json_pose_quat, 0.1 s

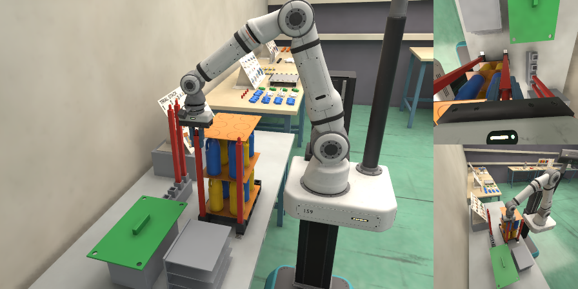R 107 -445 368, 0 0 -100, 0 -100 0, 19. Base. Camera 1071 -20 868, -85 -31 -43, -32 95 -5
{"arm": {"position": [0.107, -0.445, 0.368], "rotation": [0.000, 1.000, 0.002, 0.001], "gripper": 0.019}, "base": [0.000, 0.000, 0.000]}

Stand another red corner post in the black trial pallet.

{"arm": {"position": [0.108, -0.445, 0.358], "rotation": [0.000, 1.000, 0.002, 0.002], "gripper": 0.014}}
